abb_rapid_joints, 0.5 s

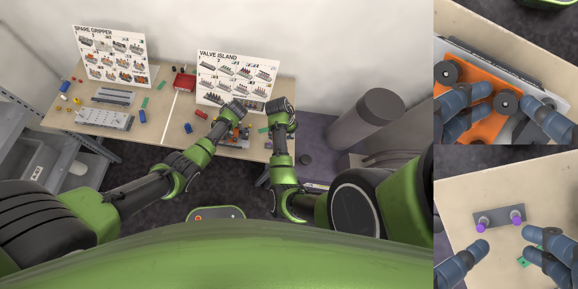R joints 6 4 92 -40 -104 -83, 465 -333 129, 0 0 -100, 35 94 0, 32, tips 0 -25 145, 12 24 147, -12 24 147. L joints -38 27 54 -24 -105 -46, 504 -65 92, 2 -11 -99, -13 99 -11, 27, tips 0 23 145, 12 -22 147, -12 -21 147. Torso joints 844. Base. Head -4 67. Camera 93 -6 965, 39 -3 -92, -7 -100 0
T_ROB_R: MoveAbsJ [6.3,4.0,92.3,-39.8,-103.6,-83.2], vmax, fine, tool0;
T_ROB_R: g_MoveTo 31.8;
T_ROB_R: Set_thumb [0.0,-24.9,145.4];
T_ROB_R: Set_index [11.5,24.1,146.5];
T_ROB_R: Set_middle [-11.5,23.9,147.0];
T_ROB_L: MoveAbsJ [-37.9,27.3,54.4,-24.4,-105.2,-46.0], vmax, fine, tool0;
T_ROB_L: g_MoveTo 27.0;
T_ROB_L: Set_thumb [0.0,22.6,145.2];
T_ROB_L: Set_index [11.5,-21.7,146.7];
T_ROB_L: Set_middle [-11.5,-21.4,146.6];
Set_torso [843.6];
Set_base [0.0,0.0,0.0];
Set_head [-4.1,66.7];

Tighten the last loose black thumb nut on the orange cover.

T_ROB_R: MoveAbsJ [6.3,4.0,92.4,-39.7,-103.6,-83.3], vmax, fine, tool0;
T_ROB_R: Set_index [11.5,24.3,146.9];
T_ROB_R: Set_middle [-11.5,24.2,147.0];
T_ROB_L: MoveAbsJ [-32.8,30.3,49.5,10.4,-112.0,19.4], vmax, fine, tool0;
T_ROB_L: g_MoveTo 27.6;
T_ROB_L: Set_thumb [0.0,22.0,145.2];
T_ROB_L: Set_index [11.5,-21.3,146.6];
T_ROB_L: Set_middle [-11.5,-21.7,146.5];
Set_base [0.1,0.1,0.0];
